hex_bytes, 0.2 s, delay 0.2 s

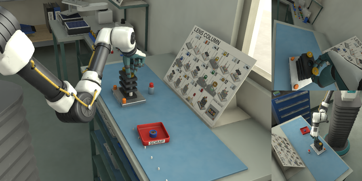R -14 581 1126, -1 100 0, 38 0 93, 20, tips 14 28 124, 24 63 125, 6 63 125, -10 43 56, -22 42 51. Base. Camera 1593, 1 51 86, 100 -1 0

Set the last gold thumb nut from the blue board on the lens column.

8018067FF7FC804D2BF31800800800800800800800800800800800800800800800800800800
